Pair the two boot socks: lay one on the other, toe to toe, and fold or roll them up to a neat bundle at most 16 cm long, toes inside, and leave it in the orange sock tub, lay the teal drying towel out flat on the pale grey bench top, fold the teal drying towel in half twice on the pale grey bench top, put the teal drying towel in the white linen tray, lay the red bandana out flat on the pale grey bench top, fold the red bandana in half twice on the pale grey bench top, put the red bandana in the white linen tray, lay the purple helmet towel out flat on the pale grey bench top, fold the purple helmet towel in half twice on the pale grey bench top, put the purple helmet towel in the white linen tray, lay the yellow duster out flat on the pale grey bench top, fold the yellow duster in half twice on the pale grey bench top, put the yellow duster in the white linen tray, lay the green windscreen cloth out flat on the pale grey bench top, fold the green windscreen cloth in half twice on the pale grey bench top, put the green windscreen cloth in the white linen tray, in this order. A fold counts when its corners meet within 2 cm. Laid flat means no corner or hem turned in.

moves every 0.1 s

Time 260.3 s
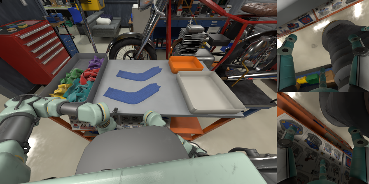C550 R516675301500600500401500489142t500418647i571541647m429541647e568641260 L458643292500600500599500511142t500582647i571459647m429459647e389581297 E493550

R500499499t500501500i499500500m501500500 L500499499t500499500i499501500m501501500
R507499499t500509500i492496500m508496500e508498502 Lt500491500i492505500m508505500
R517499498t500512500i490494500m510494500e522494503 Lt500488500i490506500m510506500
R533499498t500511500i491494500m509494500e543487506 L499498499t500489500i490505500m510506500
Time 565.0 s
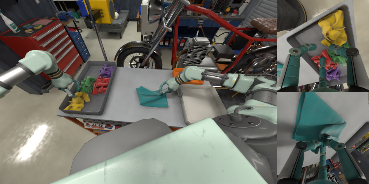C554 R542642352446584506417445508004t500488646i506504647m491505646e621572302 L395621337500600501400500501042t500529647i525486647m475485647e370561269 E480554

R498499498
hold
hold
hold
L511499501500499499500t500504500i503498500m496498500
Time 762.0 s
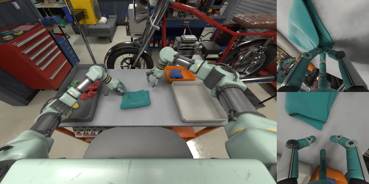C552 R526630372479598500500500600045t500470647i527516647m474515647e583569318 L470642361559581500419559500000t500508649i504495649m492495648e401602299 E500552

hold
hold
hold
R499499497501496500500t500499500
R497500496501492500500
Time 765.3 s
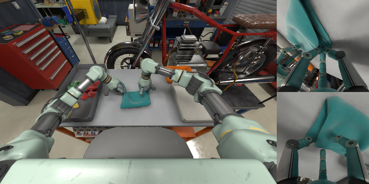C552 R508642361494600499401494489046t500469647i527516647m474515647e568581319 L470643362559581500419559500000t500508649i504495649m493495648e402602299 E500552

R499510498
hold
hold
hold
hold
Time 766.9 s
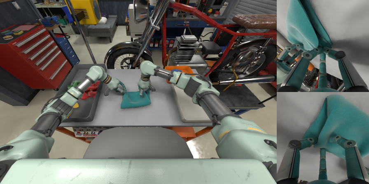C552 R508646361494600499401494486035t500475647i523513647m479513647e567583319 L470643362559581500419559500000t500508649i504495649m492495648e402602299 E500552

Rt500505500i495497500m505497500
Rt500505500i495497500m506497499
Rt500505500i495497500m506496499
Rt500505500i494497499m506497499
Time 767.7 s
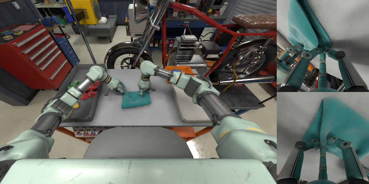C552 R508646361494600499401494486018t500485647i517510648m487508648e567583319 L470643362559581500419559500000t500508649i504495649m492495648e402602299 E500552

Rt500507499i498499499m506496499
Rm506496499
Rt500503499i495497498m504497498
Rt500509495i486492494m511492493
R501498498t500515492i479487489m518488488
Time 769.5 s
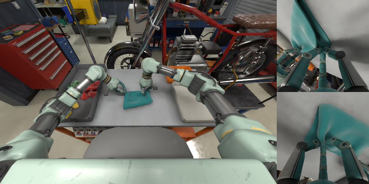C552 R510640360494600499401494486011t500488647i515509647m491507647e571579319 L470641360559581501419559500000t500508649i504495649m492495648e400601299 E500552

R514489494500502504500 L500489490
R517492495500503507500 L500492492
R517495496500503509500 L499494494
R517497497500503509500 L499496495
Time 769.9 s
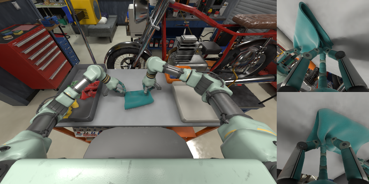C552 R515637358488599499401488489011t500489647i515509647m491507647e578579317 L470638358559581501419559500000t500508649i504495649m492495648e398600298 E500552

R513498499500503507500
R509498499
R504498499
hold
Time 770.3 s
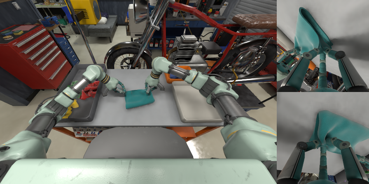C552 R518637358482598499402482491011t500489646i515509647m491507647e583581315 L470638357559581501419559500000t500508649i504495649m492495648e397600297 E500552

hold
hold
R500499501 L501499500
R500500504500501499500 L501499501
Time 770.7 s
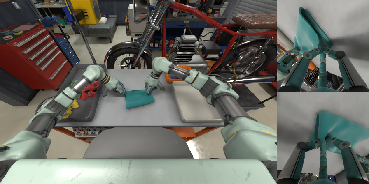C552 R518637359482598499402482491011t500489646i515509647m491507647e583581315 L470638358559581500419559500000t500508649i504495649m492495648e397600297 E500552

R500501507500502499500 L502501504
R500502509500503498500 L502502505
R500503509500503498500 L503503506
R500504509500503498500 L503503505
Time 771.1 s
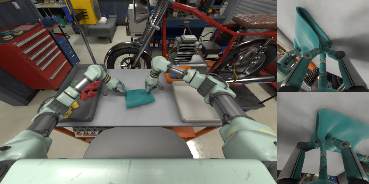C552 R518638362484599499401484494011t500489646i515508647m491507647e581580316 L470639359559581500419559500000t500508649i504495649m492495648e399600298 E500552

R501506508500503498500 L504503504
R501507508500503497500 L504504503
R500507506500503496500 L503505503
R500508505500502496500 L502507503
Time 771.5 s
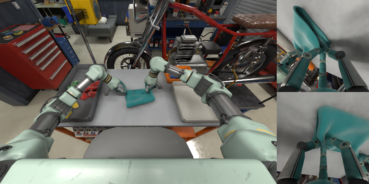C552 R518641364488599499401488497011t500489647i515508647m491507647e577581317 L471641361559581500419559500000t500508649i504495649m492495648e401601299 E500552

R500508505500502496500 L501507503
R500508503500502496500 L502506502
R500507502 L502505501
R501505500501501498500 L502503500
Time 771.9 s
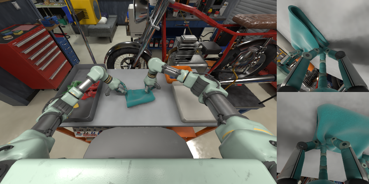C552 R518643366491600499400491499011t500489647i515508647m491507647e574581318 L472643362559581500419559500000t500508649i504495649m492495648e402602300 E500552

R502503500
L501500499
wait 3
Ri478488487m520486486 Lt500482490m521512486
Rt500509494i484492491m512491491 Lt500489492i488510489m514509490
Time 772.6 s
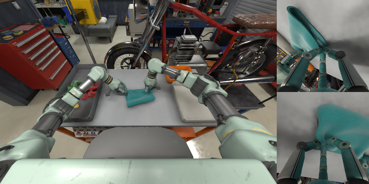C552 R518644366492600500400492499011t500489647i515508647m491507647e574582318 L472644362559581500419559500000t500508649i504495649m492495648e403602299 E500552

Rt500495498i498499497m497499497 Lt500501496i502502495m501501495
Rt500486500i507505500m486506500 Lt500510498i511496498m492496498
Rt500485500i509506500m485507500 Lt500511499i513495499m491495499
Rt500487501i510506501m485508501 Lt500510500i512495500m490494500
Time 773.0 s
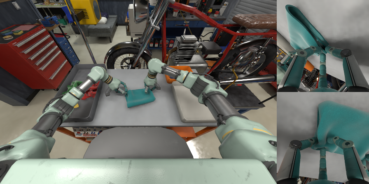C552 R518644366492600500400492499029t500477646i519511646m482511646e574582318 L472644362559581500419559500013t500516646i512493646m487493646e403602299 E500552

Rt500495500i505503500m494503500 Lt500504501i506497501m495497501
Rt500500501i501501500m499501500 Li501499500m499499500
Rt500502500 Lt500499500
Lt500493497i492505497m508505497
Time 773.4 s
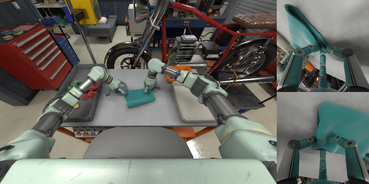C552 R518644366492600500400492499039t500473647i524514646m476514646e574582318 L472644362559581500419559500023t500520647i517490646m483490646e403602299 E500552

Lt500489495i486508494m513508494
Li488507494
Lt500496499i495503498m505503498
Lt500500501i500500501m500500501
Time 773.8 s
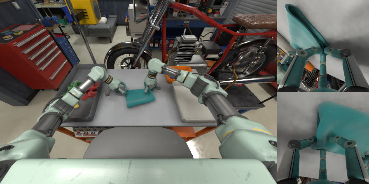C552 R518644366492600500400492499039t500473646i524514646m476514646e574582318 L472644362559581500419559500005t500512644i508496643m491496643e403602299 E500552

Lt500501501i501499501m499499501
Lt500501501i502499501m498498501
Lt500501501i502499501m498498501
Lt500501501i502499501
Lt500501501i502499502m498499502
Lt500501501
R503498498 L498498499i502499501
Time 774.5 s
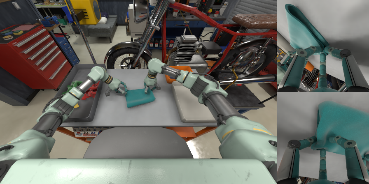C552 R518644366492600500400492499039t500473646i524514646m476514646e574582318 L472644362559581500419559500012t500514646i511493646m488493646e403602299 E500552

R508498498 L495498499i501500500
R513497498 L490497498
R518496497 L486495497
R519495497499500501500 L483493496t500502501i502499501m498499501
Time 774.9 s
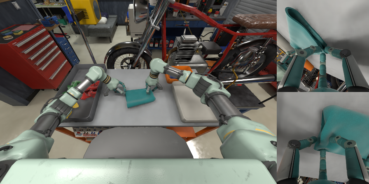C552 R522644366492600500400492500039t500473646i524514646m476514646e577582317 L469643362559581501419559500013t500515646i512493646m487493646e401602299 E500552

R519494497499500502500 L481492495t500505501i504497501m496498501
R517492497499503503500 L481491495t500504500
R513491498499506503500 L484491494500500501500
R511490499499512503500 L486491495500500502500
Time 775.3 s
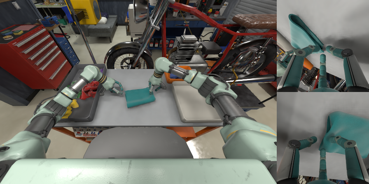C552 R527642365489599499401489503039t500473646i524514646m476514646e582581315 L462641361559581501419559500021t500519647i516491647m484491647e396600297 E500552

R508489500498516503500 L490492495500500502500
R507489501497520503500 L492493496500500502500
R506489502496521503500 L494493497500500503500
R505489502496522502500 L495494497500500503500
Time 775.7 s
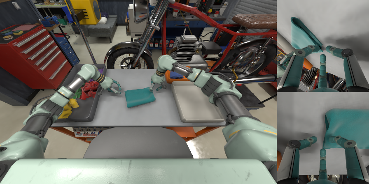C552 R529639366486599499404487525039t500473646i524514646m476514646e585579315 L460639360557582501418557500022t500519647i516491647m484491647e394598296 E500552

R505489502496522502500 L496494496500500503500
R504487502497522502500 L496494495500500503500
R504487503497522503500 L496494495
R502486504497522503500 L496495496500500503500e501499502
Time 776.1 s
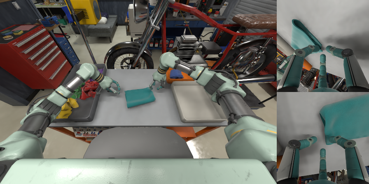C552 R530635367483599499414486548039t500473646i524514646m476514646e587576315 L458638359554584501416554500022t500519647i516491647m484491647e392597296 E500552

R501487504497522503500 L497496496
R500486506497522502500 L498496496500500503500
R501486506496522502500 L499497496500500503500
R500487506497519502500 L500497497
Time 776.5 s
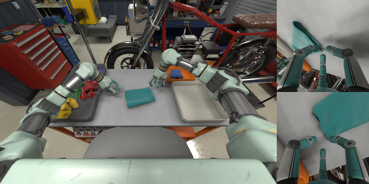C552 R530631369480598499429486569039t500473646i524514646m476514646e587573316 L457637358551586501414551500022t500519647i516491647m484491647e392596296 E500552

R500489505497515502500 L500498497500500502500
R500492503499509501500
R500495501499505501500
hold
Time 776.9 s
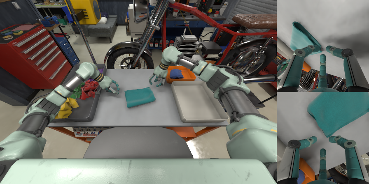C552 R530629370479598500437487576039t500473646i524514646m476514646e587571316 L457637358550586501414550500022t500519647i516491647m484491647e391596296 E500552

hold
L504499503500503500500
L508499508500506499500
L514499514500511499500
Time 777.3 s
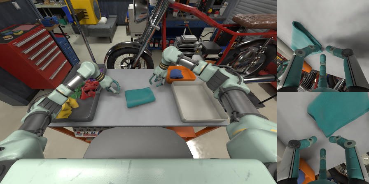C552 R530629371479598500437486577039t500473646i524514646m476514646e587571316 L458637359551586499414551503022t500519647i516491647m484491647e393595298 E500552

L517499518500514498500
L522499519500517498500
L524500518500517498500
L526503513500513498500
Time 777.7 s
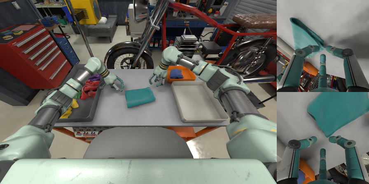C552 R530629370479598500437486577039t500473646i524514646m476514646e587571316 L465637365552585489417553518022t500519647i516491647m484491647e403594306 E500552

L526505509
L522507504
L516506502501501500500
L510503500
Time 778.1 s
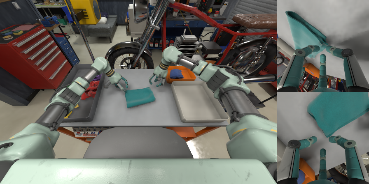C552 R530629370479598500437486576039t500473646i524514646m476514646e587571316 L472640367552584487419554522022t500519647i516491647m484491647e411594310 E500552

hold
hold
L500499499
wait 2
L500500499
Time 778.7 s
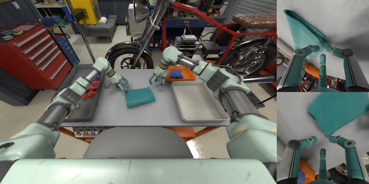C552 R530629370479598500437486576039t500473646i524514646m476514646e587571316 L473640367552585487419553522022t500519647i516491647m484491647e413594310 E500552

L500502498
L501504498
L501505497
L501505496
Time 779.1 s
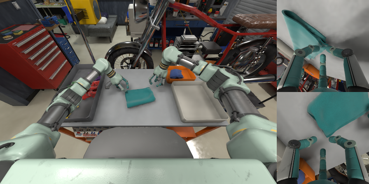C552 R530629370479598500437486576039t500473646i524514646m476514646e587571316 L473642367552585487419553522022t500519647i516491647m484491647e413595310 E500552

L501505495
L501505495
L501505495
L502504495
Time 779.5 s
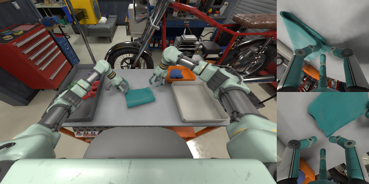C552 R530629370479598500437486576039t500473646i524514646m476514646e587571316 L473644366552584487419554522022t500519647i516491647m484491647e413596309 E500552

L502502495
hold
hold
hold
L500494499
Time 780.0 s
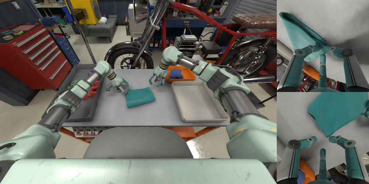C552 R530629370479598500437486576039t500473646i524514646m476514646e587571316 L474645365552585487418553522022t500519647i516491647m484491647e413597308 E500552

L500488500500499500500
L496481499500496501500
L491478496500493502500
L485479491500490503500
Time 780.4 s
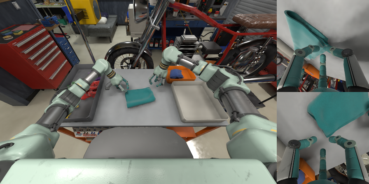C552 R530629370479598500437486576039t500473646i524514646m476514646e587571316 L473640365551585489417553520022t500519647i516491647m484491647e410595308 E500552

L482481486500488503500
L480485483500488503500
L480489481500489503500
L480492481500490503500
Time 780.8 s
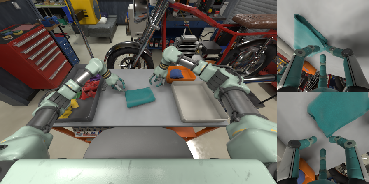C552 R530629370479598500437486576039t500473646i524514646m476514646e587571316 L467636362550587495414550510022t500519647i516491647m484491647e400594304 E500552

L481494481500491502500
L484496483500493502500
L487498486500495501500
L493498491
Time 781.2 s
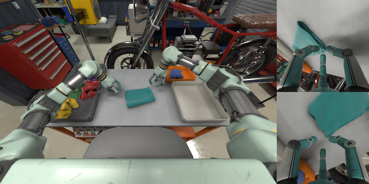C552 R530629371479598500437486576039t500473646i524514646m476514646e587571316 L461634356547588500412547501022t500519647i516491647m484491647e392593298 E500552

hold
hold
hold
R506497497501497501500t500495500i504502500m496502500 L503496499502504502500t500504500i503498500m497498500
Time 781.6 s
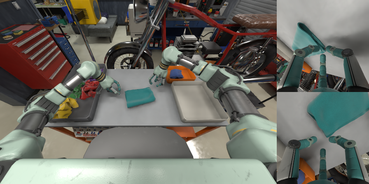C552 R530629371479598500437486576039t500473646i524514646m476514646e587571316 L460634355547588500412547500022t500519647i516491647m484491647e391593297 E500552

R512495494502494503500t500491500i508504500m492504500 L506493499503508504500t500512500i511494500m490494500
R521492491504490505500 L511490499505514506500t500520500i517490500m483490500
R527491488505487507500 L516489500507518507500t500522500i520489500m480488500
R530490487505486508500 L520489500508520508500
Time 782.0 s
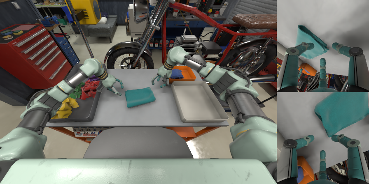C552 R536627368473596501430480568056t500464646i531518647m469518646e594572313 L463632355542591499410541516063t500540647i534481647m466481647e394592301 E500552

R529490487505485509500 L521490501508521509500
R526491486505485509500 L522491501508521509500m497498499
R523491485505484509500 L522493502508522509500e528496519
R520492484505484508500 L522495501508521509500
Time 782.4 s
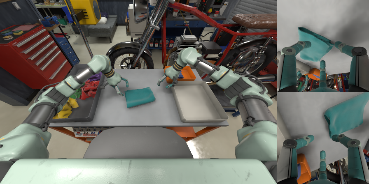C552 R543625365465594501423470556056t500464646i531518647m468518646e604574306 L469630356533594498413531538073t500545647i539478647m461478647e400589307 E500552

R517492484505484508500 L522498500508522509500
R514493483505485507500 L522499500507522509500
R511494483506486507500 L523499501506522508500
R510494483506487506500 L524501500504523508500
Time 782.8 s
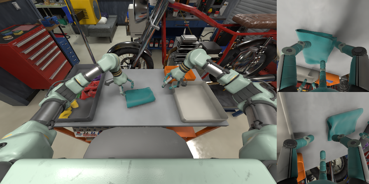C552 R548623359456590500417459538056t500464646i531518647m468518646e610575300 L477630356522597499424518563074t500545647i539478647m461477646e409588312 E500552

R509495483507487506500 L525502500504523508500
R509495483507487505500 L526505500503523508500
R508495483507487505500 L526508500503523508500
R508496483507488505500 L526510500503523508500
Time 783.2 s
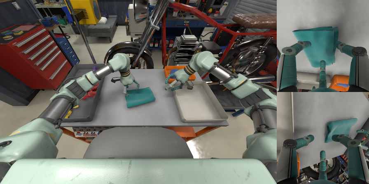C552 R551621354451587500415452522056t500464646i531518647m468518646e615577294 L485632356513599497442510581074t500545647i539478647m461477646e420587316 E500552

R507496482507488505500 L527511499503523508500
R506497481507488505500 L528513499503523507500
R504497481507487505500 L528514498503522507500e541509502
R503498484506489504500 L523513498503519506500e536510500
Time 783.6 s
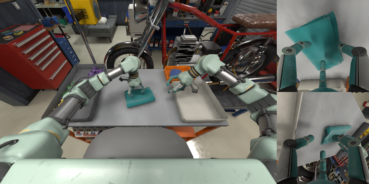C552 R553621349446584500416446506056t500464646i531518647m468518646e620579288 L494637356504600498464503593074t500545647i539478647m461477646e432588318 E500552

R502498487505492504500 L518510497502515505500
R501499492503495502500 L510505499502509503500
L504502498
R499499498500499500500 L500500499
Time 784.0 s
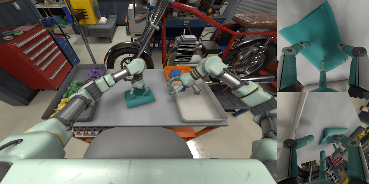C552 R554621346444583500417444499056t500464646i531518647m468518646e621579286 L498639356500600500474500597074t500545647i539478647m461477646e438590318 E500552

hold
hold
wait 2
R499498498
R497498498 L498498498
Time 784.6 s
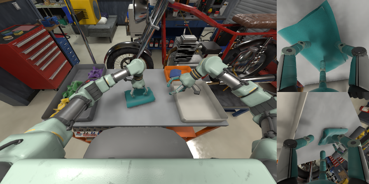C552 R554621346444583499417444500056t500464646i531518647m468518646e621579286 L498639356500600500474500597074t500545647i539478647m461477646e438590318 E500552

hold
hold
hold
hold
L499503499
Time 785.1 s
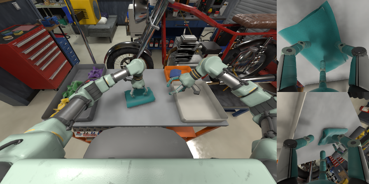C552 R553621346444583500417444500056t500464646i531518647m468518646e621579286 L497639356500600500474500597074t500545647i539478647m461477646e438590318 E500552

L499507499
L499511499
L499512499
L499512499
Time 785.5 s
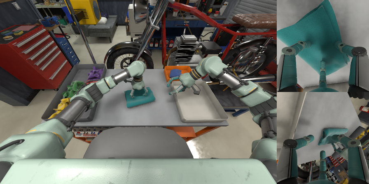C552 R553621346444583499417444500056t500464646i531518647m468518646e621579286 L497643356500600500474500597074t500545647i539478647m461477646e439592317 E500552

L499511499
L498508499
hold
hold
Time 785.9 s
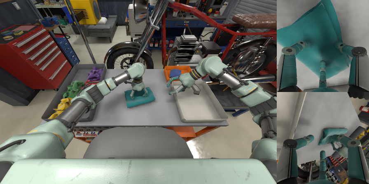C552 R553621346444583500417444500056t500464646i531518647m468518646e621579286 L497646356500600500474500597074t500545647i539478647m461477646e439594316 E500552

Li500499500
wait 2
L499500498500496500500
L498500498500491500500m499500501
L498499498500484500500
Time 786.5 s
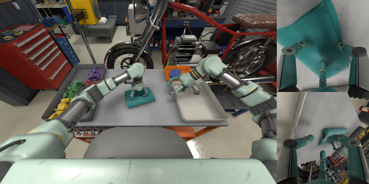C552 R553621346444583499417444500056t500464646i531518647m468518646e621580286 L497646356500600500469500595074t500545647i539478647m461477647e439594316 E500552

L498499497500479500500
L498499497500477500500
L498500497500475500500t500501500
L498500497500475500500m499501500
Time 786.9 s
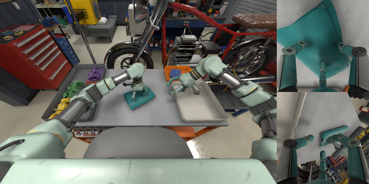C552 R553621346444583499417444500056t500464646i531518647m468518646e621580286 L497646356500600500447500585074t500545647i539478647m461477647e438593317 E500552

L499500497500475500500
L499500497500475500500
L498499497500475500500i501499499
L498499497500475500500e501501499
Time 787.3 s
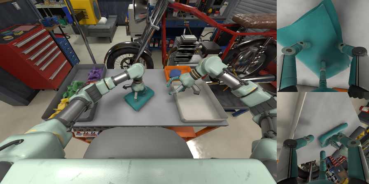C552 R553621346444583500417444500056t500464646i531518647m468518646e621580286 L497646356500600500426500567074t500545646i539478646m461478647e437592317 E500552

L498499497500475500500
L498500497500474500500
L498500497500474500500i500499501
L498500497500474500500
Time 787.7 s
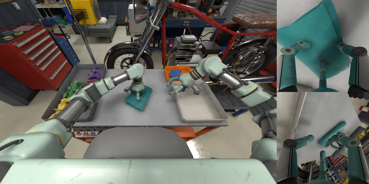C552 R553621346444583500417444500056t500464646i531518647m468518646e621580286 L497646355500600500410500544074t500545646i539477646m461478647e437592317 E500552

L498499497500475500500m499501499
L498499497500475500500
L498499497500475500500t500500501
L498500497500475500500m499500500
